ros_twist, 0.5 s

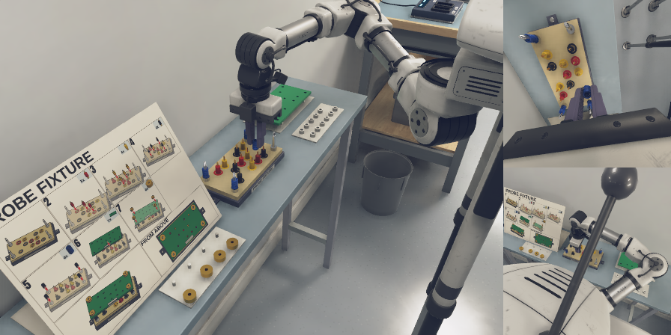R 612 139 127, 0 0 -100, -100 -1 0, 15. Base. Camera 176 874 710, 41 -67 -61, -86 -51 -1

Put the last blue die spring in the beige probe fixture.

twist: {linear: {x: 0.018, y: -0.178, z: -0.008}, angular: {x: 0.00, y: 0.00, z: 0.00}}
gripper: {position: 0.000}
cmd_vel: {linear: {x: 0.000, y: 0.000}, angular: {z: 0.000}}
